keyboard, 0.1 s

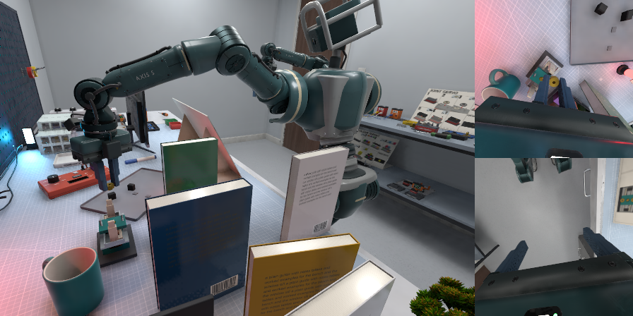R 146 143 1246, 0 100 0, -87 0 -50, 110. L -295 282 498, -2 100 -1, 54 1 84, 18. Base. Camera 432, 2 38 93, 100 -5 0

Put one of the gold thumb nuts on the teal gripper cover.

L> d9 f11 s10 q1 x18
